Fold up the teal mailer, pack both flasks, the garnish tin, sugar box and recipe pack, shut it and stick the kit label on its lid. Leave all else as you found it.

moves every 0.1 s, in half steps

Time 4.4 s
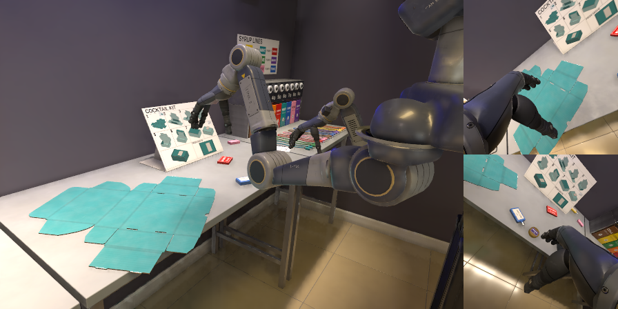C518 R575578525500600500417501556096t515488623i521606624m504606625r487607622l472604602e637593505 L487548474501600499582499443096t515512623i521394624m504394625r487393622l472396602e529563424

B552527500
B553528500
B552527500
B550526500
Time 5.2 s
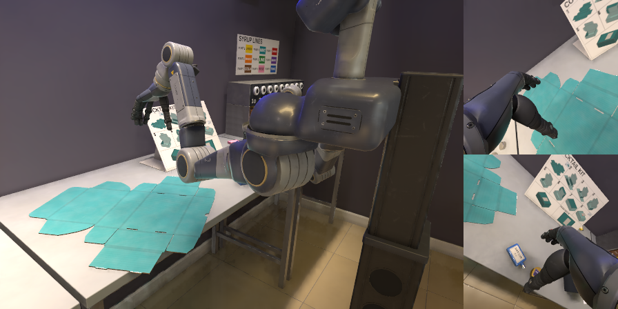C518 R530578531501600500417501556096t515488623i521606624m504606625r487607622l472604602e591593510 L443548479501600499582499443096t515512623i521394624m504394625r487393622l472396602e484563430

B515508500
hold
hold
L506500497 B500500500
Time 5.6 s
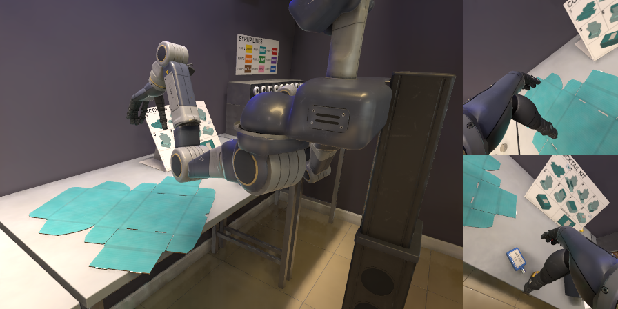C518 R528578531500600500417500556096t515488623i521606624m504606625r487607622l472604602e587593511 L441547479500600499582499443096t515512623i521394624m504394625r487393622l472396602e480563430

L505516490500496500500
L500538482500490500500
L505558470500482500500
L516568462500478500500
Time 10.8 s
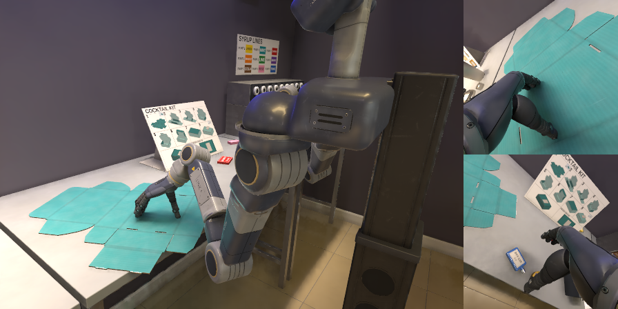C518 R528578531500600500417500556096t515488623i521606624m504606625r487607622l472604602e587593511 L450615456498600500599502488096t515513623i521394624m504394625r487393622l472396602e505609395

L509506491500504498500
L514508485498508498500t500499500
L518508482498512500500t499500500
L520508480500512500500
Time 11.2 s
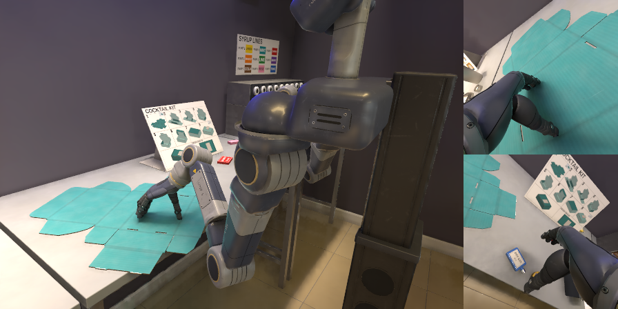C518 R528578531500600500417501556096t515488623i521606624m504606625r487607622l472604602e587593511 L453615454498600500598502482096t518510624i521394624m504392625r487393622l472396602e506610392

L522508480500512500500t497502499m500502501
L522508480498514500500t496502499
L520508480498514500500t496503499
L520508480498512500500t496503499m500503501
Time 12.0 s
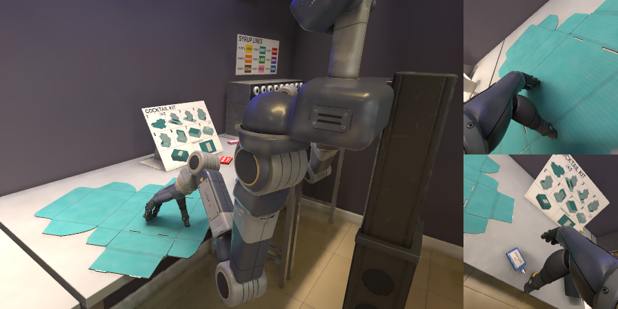C518 R528578531500600500417501556096t515488623i521606624m504606625r487607622l472604602e587593511 L460615448498600501593502464096t515513623i521394624m504392625r487393622l472396602e512613383

L520508482498514498500m500506501
L522508482498512498500
L522508480498512498500
L522508480498514498500m500505501
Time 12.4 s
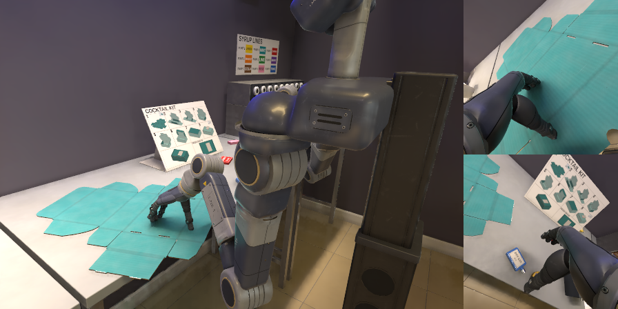C518 R528578531500600500417501556096t515488623i521606624m504606625r487607622l472604602e587593511 L464615445498600501590502456096t514513623i521394624m504393625r487393622l472396602e515614379

L520508480498514498500m500505501
L520508480498512498500t500501500m500506501
L520508480500512498500
L522508480500512498500
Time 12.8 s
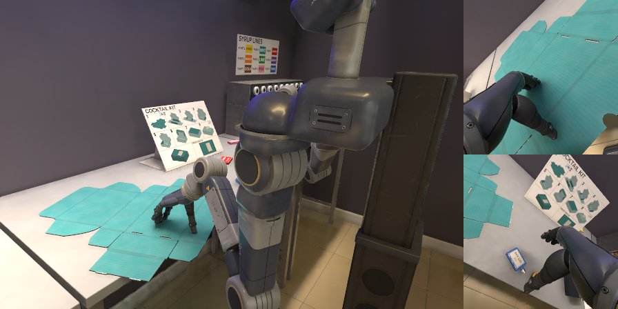C518 R528578531500600500417501556096t515488623i521606624m504606625r487607622l472604602e587593511 L468615441498600501585503448096t514513623i521394624m504394625r487393622l472396602e518615374

L522508482498512498500t500501500
L518508486498510498500
L513510487498508498500m501504501
hold
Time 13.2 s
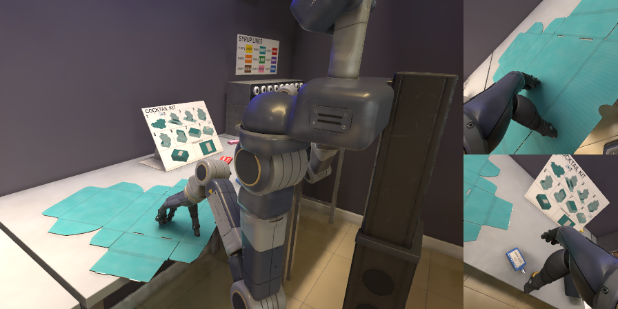C518 R528578531500600500417501556096t515488623i521606624m504606625r487607622l472604602e587593511 L471615439498600501582502443096t515511623i521394624m503394625r487393622l472396602e520615371

Lt500502499m501503501
hold
hold
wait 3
Lt500501499
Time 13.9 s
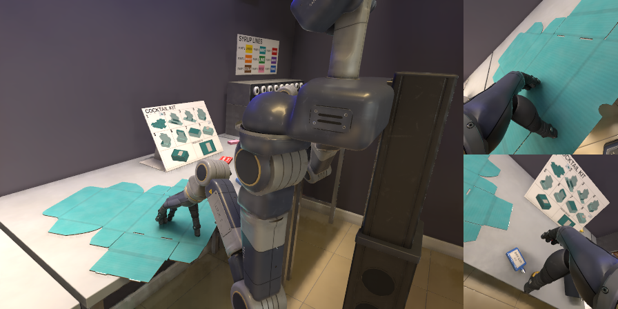C518 R528578531500600500417501556096t515488623i521606624m504606625r487607622l472604602e587593511 L471615439498600501582502443096t515512623i521394624m504394625r487393622l472396602e521615371

hold
Lt500499500
Lt500498501
Lt500496501
Lt501495501
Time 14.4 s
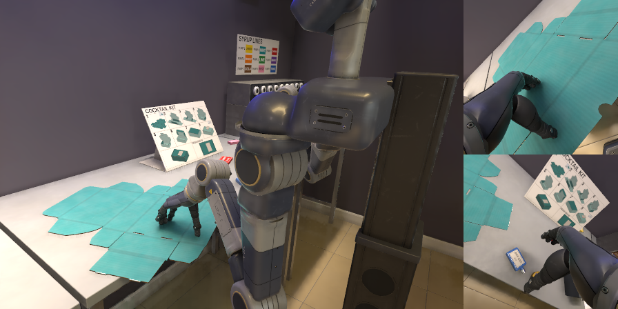C518 R528578531500600500417501556096t515488623i521606624m504606625r487607622l472604602e587593511 L471615439498600501582502443096t515511622i521394624m504393625r487393622l472396602e521615371

Lm501504502
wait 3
Lt500497501
Lm501505501
hold
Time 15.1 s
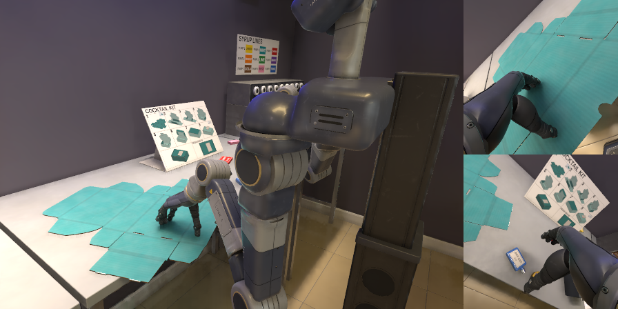C518 R528578531500600500417501556096t515488623i521606624m504606625r487607622l472604602e587593511 L471615439498600501582502443096t515511623i521394624m504393626r487393622l472396602e521615371

L502510496498502498500
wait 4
Lm501505500
hold
hold
Lt499497501m501505501
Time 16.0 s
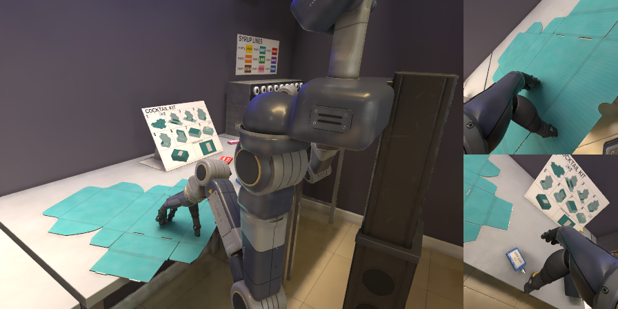C518 R528578531500600500417501556096t515488623i521606624m504606625r487607622l472604602e587593511 L471615439498600501582502442096t516510623i521394624m504393625r487393622l472396602e521615371

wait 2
Lt499497500
hold
Lm501506502
hold
Lt499497501
hold
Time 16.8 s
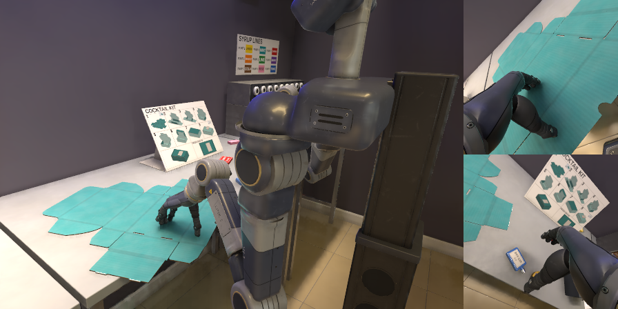C518 R528578531500600500417500556096t515488623i521606624m504606625r487607622l472604602e587593511 L471615439498600501582502442096t516511623i521394624m504393625r487393622l472396602e521615371

Rt507504501i500503499m500501500
Rt537526501i501509496m500509499r500504499
Rt557557487i503525486m500522495r499513495l497504497 Lt498496501
Rt549581467i505530479m500538483r497528485l494509493
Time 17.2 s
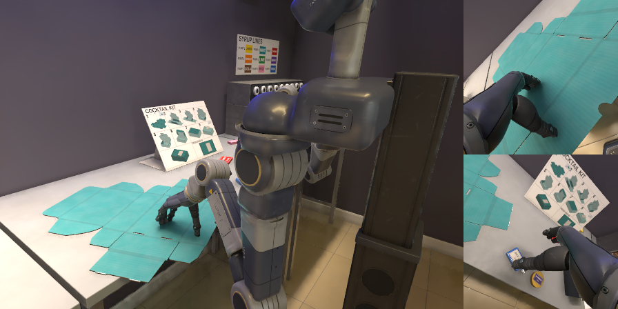C518 R528578531500600500417501556081t565527619i523622616m504623622r487616618l470606602e587593511 L471615439498600501582502443096t516510623i521394624m504394625r487393622l472396602e521615371

Rt509586453i504527478m500535480r496530480l490516486
Rt485560465m501521484l491516485 Lt498497500
Rm501508491r498510491l494510489
Rt487511494r499505495
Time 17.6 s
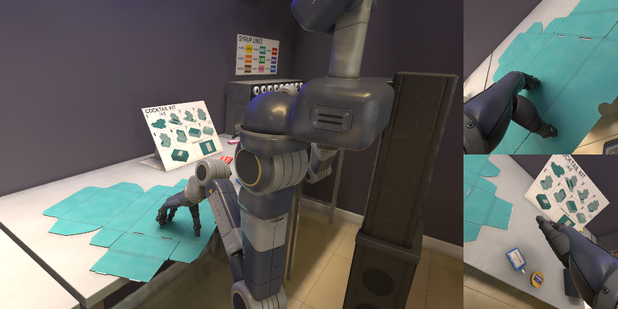C518 R528578531500600500417500556031t561600576i526640602m505652603r483643599l461620589e587593511 L471615439498600501582502443096t516510623i521394624m504393625r487393622l472396602e521615371

Rt492505498i501504496m500502498l499503496
Rl499503497
Ri501503496
Ri500503497l499502497
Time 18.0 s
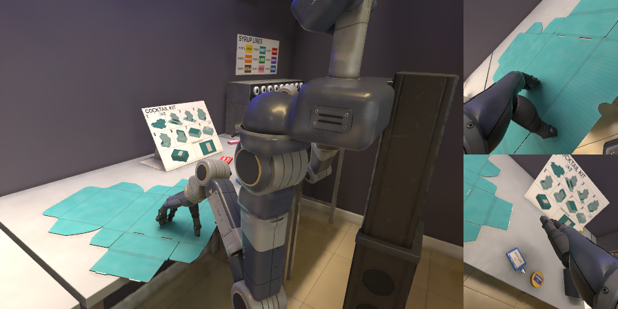C518 R528578531500600500417500556030t555604575i527643598m505654602r483645597l460622586e587593511 L471615439498600501582502443096t515510623i521394624m504393625r487393622l472396602e521615371

Ri500501499l499502497
Rt501500500l500500499
Ri500501499
Rt501500500
hold
Rt499500500
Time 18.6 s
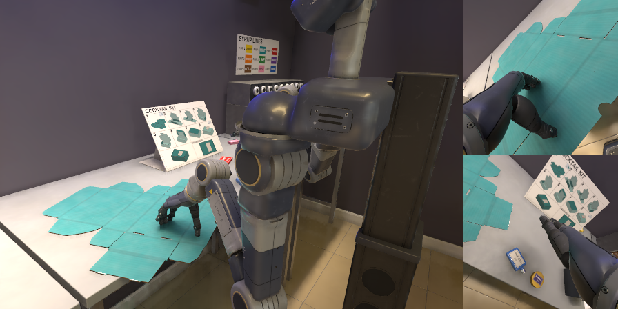C518 R528578531500600500417501556031t557603574i527645595m505654602r483645597l460622585e587593511 L471615439498600501582502443096t515510622i521394624m504393625r487393622l472396602e521615371

Rt497501500
hold
Rt499501500 Lm500507501
Rt501500500
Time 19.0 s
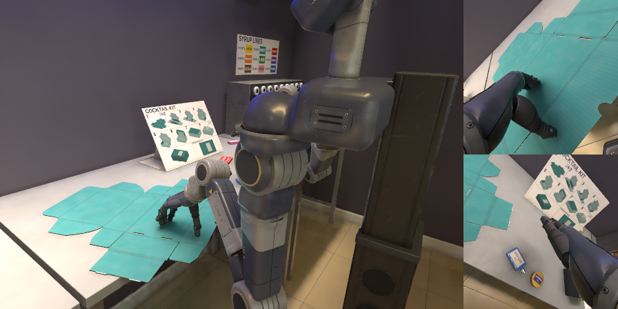C518 R528578531500600500417501556030t555604574i527645595m505654602r483645597l460622585e587593511 L471615439498600501582502443096t515510622i521394624m504393625r487393622l472396602e521615371

hold
Rt501500500
Rt502499500
Rt499500500
hold
Rt499500500 Lm501507501
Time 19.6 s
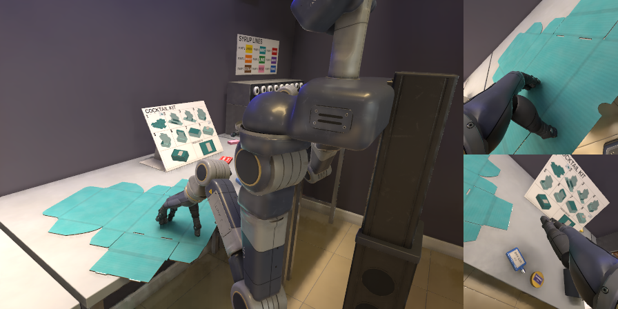C518 R528578531500600500417501556031t555604574i527645595m505654602r483645597l460622585e587593511 L471615439498600501582502442096t515511622i521394624m504394625r487393622l472396602e521615371

hold
hold
Lm501506501
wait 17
Lm501505502
hold
hold
hold
hold
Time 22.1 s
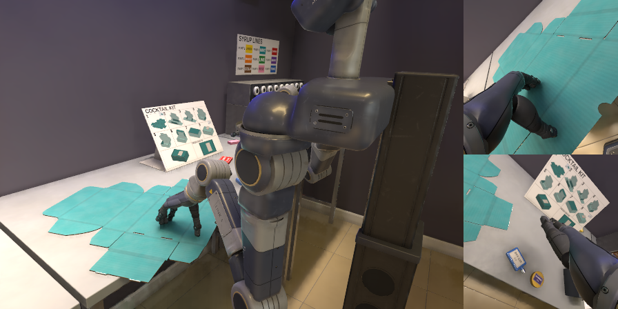C518 R528578531500600500417500556031t555604574i527645595m505654602r483645597l460622585e587593511 L471615439498600501582502443096t515510622i521394624m504394626r487393622l472396602e521615371

R483506494500494496500e503492506 L502508498m501505501
R463514488499486494500e506484515 L502506496
R440522481497478490500e507470527 L502502496t499498501
R424528478497472488500e504456539 L502498496
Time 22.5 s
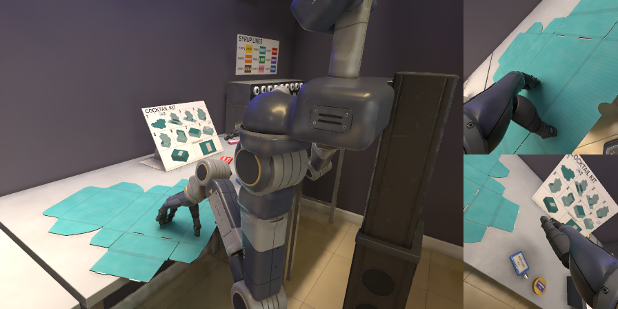C518 R520581529505600499412505548031t555604574i527645595m505654602r483645597l460622585e587589514 L471614439498600501582502443096t515509623i521394624m505394626r487393622l472396602e521614371

R420532477497470488500e494450542 L502494498m500505500
R420532477495468487500 L502492498t501502500m500503500
R420532477495468487500e449472521 L500490498t501504500m499498500
R418532475497470490500 L498490498m499496500
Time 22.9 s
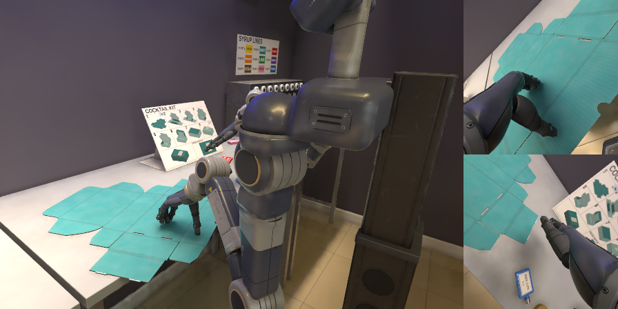C518 R503588525517599498405517526031t555604574i527645595m505654602r483645597l460622585e581580522 L471613439499600500581501442096t515511623i521394624m505398626r487393622l472396602e520615372

R418530477497470490500 L498488498m499496499
R420530477497468488500 L500488498500502500500
R420532477497468488500 L500490498
R422536478497470490500 L498490498m500499500
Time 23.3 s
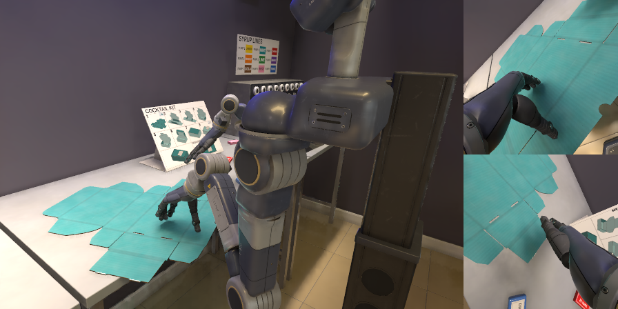C518 R486595520527596501404527503031t555604574i527645595m505654602r483645597l460622585e565575523 L471611439499600500581501441096t515512623i521394624m504394625r487393622l472396602e518614374

R434552481499478492500 L496490498500502500500
R449568486498486496500 L496492498
R469566491 L496494498500502500500
R485550492 L498494500
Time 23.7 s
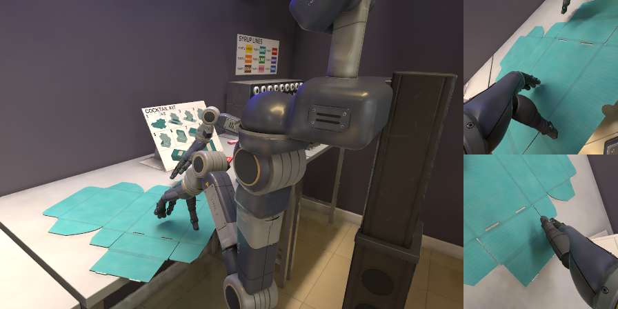C518 R474608517532595503406532490031t555604574i527645595m505654602r483645597l460622585e556575520 L470609439499600500580501440096t515512623i521394624m504393625r487393622l472396602e517614375

R494526495502500502500 L500496500500502500500
R500508498
hold
R502498498500500500500
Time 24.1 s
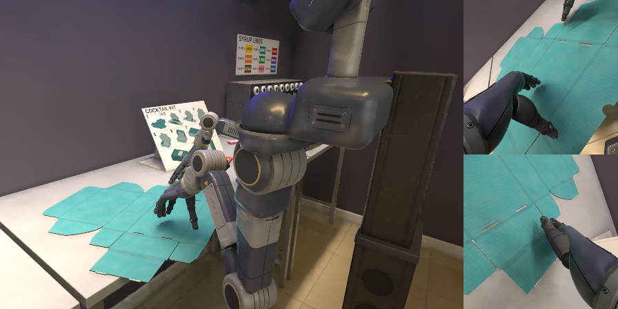C518 R473612517531595503405531491031t555604574i527645595m505654602r483645597l460622585e556577518 L469609439499600500580501440096t515512623i521394624m504393625r487393622l472396602e517614376

hold
hold
L502500498
R502496496
L502500498
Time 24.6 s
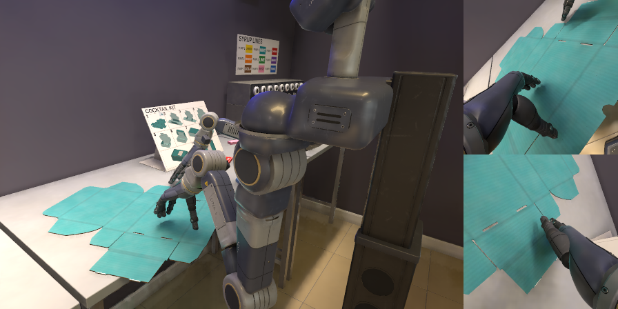C518 R473612517531595503405531491031t555604574i527645595m505654602r483645597l460622585e556577519 L469609439499600500580501440096t515512623i521394624m504393625r487393622l472396602e517614376

hold
hold
R500500500
R502502498
R502504498
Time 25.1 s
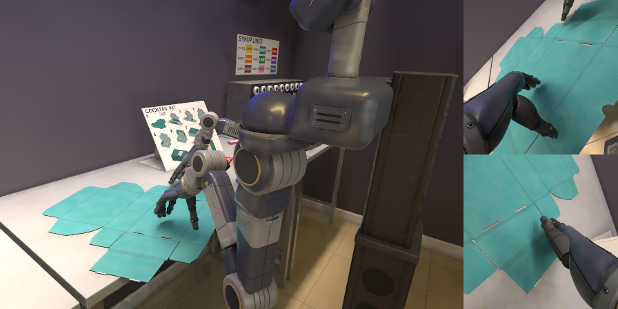C518 R473612517531595503405531491031t555604574i527645595m505654602r483645597l460622585e556577518 L469609439499600500580501440096t515512623i521394624m504393625r487393622l472396602e517614376

R502504498
R500504500
R500504500
R500504498
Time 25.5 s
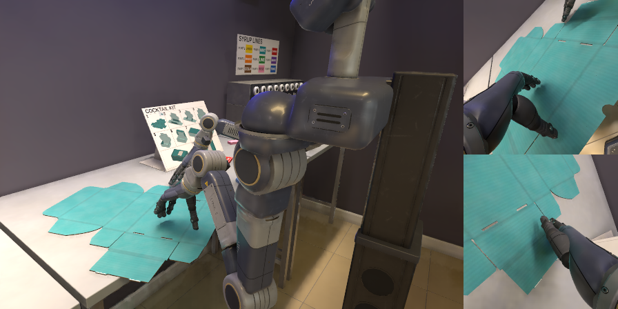C518 R473613517531595503405531491031t555604574i527645595m505654602r483645597l460622585e556578518 L469609439499600500580501440096t515512623i521394624m504393625r487393622l472396602e517614376

R502504498
R502504498
R502504498
R500504498
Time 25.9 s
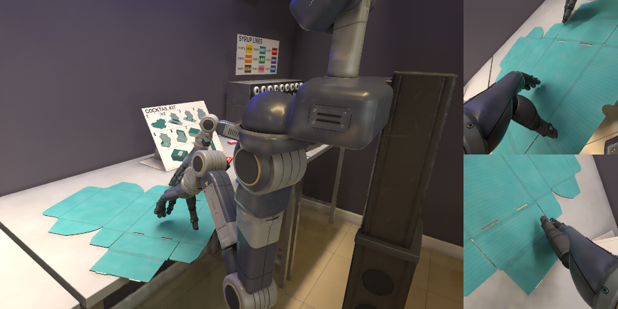C518 R473614517531595503405531491031t555604574i527645595m505654602r483645597l460622585e556578518 L470609439499600500580501440096t515512623i521394624m504393625r487393622l472396602e517614376

hold
hold
R502500498
R510500499500496500500
R518500498500492500500m500499501
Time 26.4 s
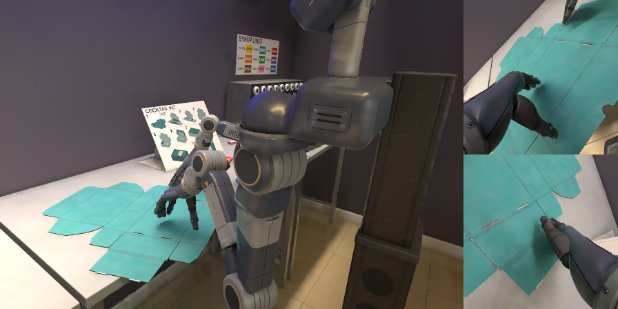C518 R474614517530595503405531490031t555604574i527645595m504654601r483645597l460622585e557579518 L469609439499600500580501440096t515512623i521394624m504393625r487393622l472396602e517614376

R526498497500490498500
R532500497500488498500
R536500498500486500500
R537500496500486500500m500498502
